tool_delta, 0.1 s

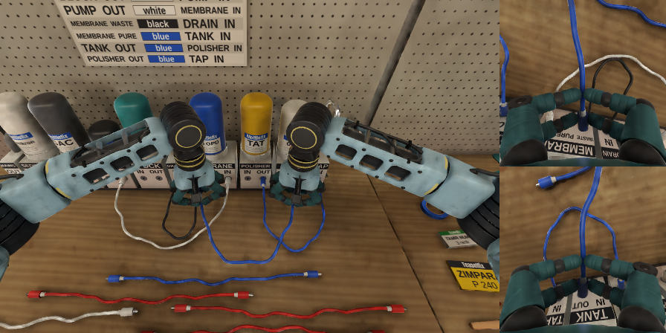R 107 460 340, 1 100 2, -97 1 23, 1, tips 19 -8 109, 19 9 109, -19 14 108, -19 -13 108. L -119 459 341, -1 100 2, -97 0 -23, 2, tips 19 8 109, 19 -9 109, -19 -13 108, -19 13 108. Base. Head 0 45. Camera 569, 0 71 71, 100 0 0

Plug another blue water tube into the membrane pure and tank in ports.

R480511516499499484499t500503498i500496497m500497499r500503499 L480489516501499517498t500497498i500504497m500503498r500496498 B500500500 E500499
